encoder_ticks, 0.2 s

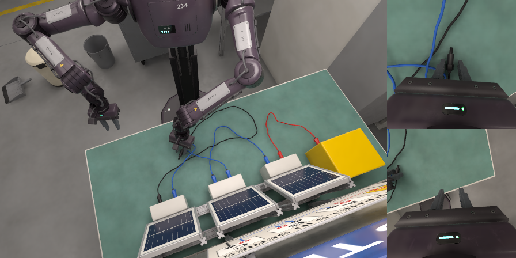R joints 61 83 -69 126 -74 -17 130, 407 -328 202, 26 0 -97, -1 -100 0, 36. L joints 72 7 -113 77 -45 -25 128, 490 -51 15, 31 -15 -94, -45 -89 0, 31. Torso joints 882. Base. Camera 825 44 1092, -38 -2 -92, 8 99 -6
2744,2993,1260,3482,1207,1851,3529,36,2867,2131,758,2922,1536,1762,3507,31,882,0,0,2048

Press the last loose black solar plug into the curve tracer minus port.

2744,2993,1260,3482,1207,1851,3529,36,2867,2129,759,2920,1534,1763,3507,0,882,0,0,2048
